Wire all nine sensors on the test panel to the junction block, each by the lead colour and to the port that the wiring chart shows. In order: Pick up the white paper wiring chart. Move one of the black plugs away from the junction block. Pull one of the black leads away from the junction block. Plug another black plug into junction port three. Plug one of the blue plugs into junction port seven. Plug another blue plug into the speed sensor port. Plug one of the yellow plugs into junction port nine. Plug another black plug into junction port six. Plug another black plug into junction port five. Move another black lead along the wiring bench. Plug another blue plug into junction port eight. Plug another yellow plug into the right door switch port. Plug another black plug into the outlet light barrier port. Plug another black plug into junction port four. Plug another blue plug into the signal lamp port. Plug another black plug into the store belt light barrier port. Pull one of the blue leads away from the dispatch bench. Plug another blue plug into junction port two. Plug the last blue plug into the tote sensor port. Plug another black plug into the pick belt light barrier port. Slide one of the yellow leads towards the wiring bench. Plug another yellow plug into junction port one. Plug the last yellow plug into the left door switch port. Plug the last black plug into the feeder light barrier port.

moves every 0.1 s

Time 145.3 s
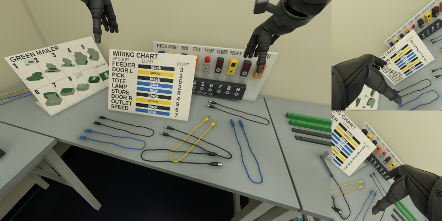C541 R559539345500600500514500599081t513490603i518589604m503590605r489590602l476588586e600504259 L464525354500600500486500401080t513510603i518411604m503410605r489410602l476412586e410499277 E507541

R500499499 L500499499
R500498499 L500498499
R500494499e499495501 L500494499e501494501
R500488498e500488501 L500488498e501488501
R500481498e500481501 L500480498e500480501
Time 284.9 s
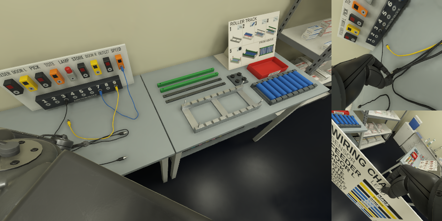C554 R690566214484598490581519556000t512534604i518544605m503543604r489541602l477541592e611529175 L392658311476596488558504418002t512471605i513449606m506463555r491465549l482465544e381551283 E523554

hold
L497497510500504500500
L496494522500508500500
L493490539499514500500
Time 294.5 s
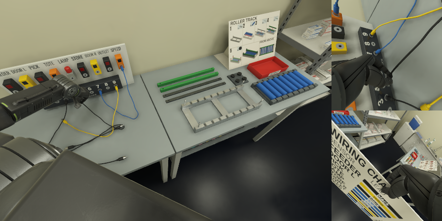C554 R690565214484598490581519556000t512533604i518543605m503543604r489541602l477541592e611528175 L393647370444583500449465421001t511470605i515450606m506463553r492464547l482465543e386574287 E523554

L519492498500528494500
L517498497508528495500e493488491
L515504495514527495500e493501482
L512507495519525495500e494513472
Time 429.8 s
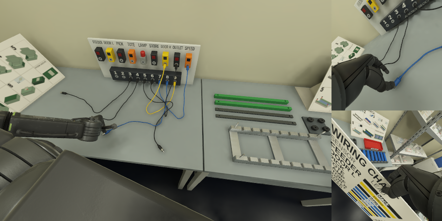C554 R690566214484598490581519556000t512534604i517544605m503543604r489541602l477541591e611529175 L426657337498600505539505408014t513480605i513442606m505463562r492466556l482467550e385565290 E523554

hold
L500500500
hold
L499500500
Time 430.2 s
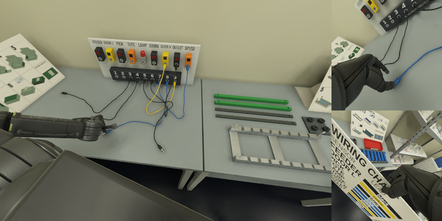C554 R690566214484598490581519556000t512534604i517544605m503543604r489541602l477541591e611529175 L426657338498600505539505408014t513480605i513442606m505463562r492466556l482467550e385565289 E523554

hold
hold
L499508500
L498516499499501499500
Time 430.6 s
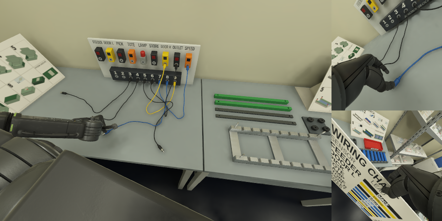C554 R690566214484598490581519556000t512534604i517544605m503543604r489541602l477541591e611529175 L427659338498600505539505408014t513480605i513442606m505463562r492466556l482467550e385566289 E523554

L498522499499502499500
L498522499
L498520500
L499517500
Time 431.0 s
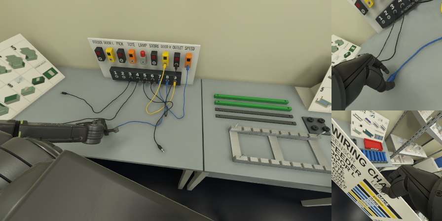C554 R690565214484598490581519556000t512534604i517544605m503543604r489541602l477541591e611529175 L426666338499600504537504407014t513480605i513442606m505463562r492466556l482467550e385573287 E523554

L499511499
hold
hold
hold
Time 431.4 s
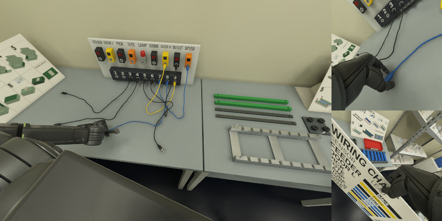C554 R690566214484598490581519556000t512534604i517544605m503543604r489541602l477541591e611529175 L426668338499600504537504407014t513479605i513442606m505463562r492466556l482467550e386575286 E523554

L498500500
hold
Rm501495498 L497500501
Lt500497500i500504500
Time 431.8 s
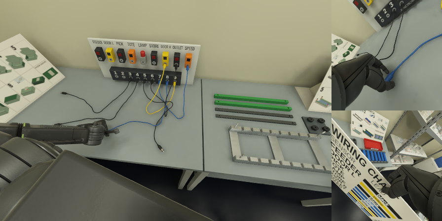C554 R690566214484598490581519556000t512534604i517544605m503543604r489541602l477541591e611529175 L426668338499600504537504407014t513479605i513442606m505463562r492466556l482467550e386575286 E523554

Lt500495500i500506500
Lt500495500i501506500
Lt500495500i501507500
Lt500495500i501507500
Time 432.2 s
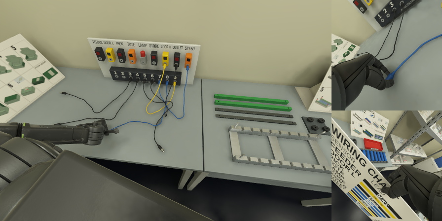C554 R690566214484598490581519556000t512534604i517544605m503543604r489541602l477541591e611529175 L426668338499600504537504407006t513474605i513448606m505463563r492466556l482467550e386575286 E523554

Lt499495500i500507500
Lt500496499i500505498
Lt501491497i502510496m500500498r500500498l501499499
Lt502486495i503514494m501500497l501499498
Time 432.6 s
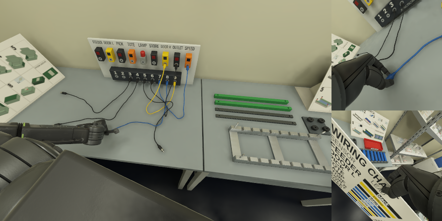C554 R690566214484598490581519556000t512534604i517544605m503543604r489541602l477541591e611529175 L426668338499600504537504407004t512474605i513452606m505463562r492466555l482467549e386575286 E523554

Lt502485495i502512495r500500497
Lt502484495i502514495m500500497l501500498
Lm500500497r500500498l500500498
Lr500500498
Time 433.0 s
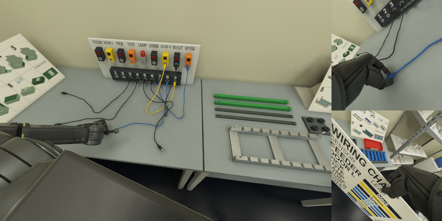C554 R690566214484598490581519556000t512534604i517544605m503543604r489541602l477541591e611529175 L426668338499600504537504407002t512472605i515452606m505463558r492466552l482466546e386575286 E523554

Li501515494m500500497r500500498l500500498
hold
Lt504486495m500500498r500500498l500499498
Lm500500498r500500498
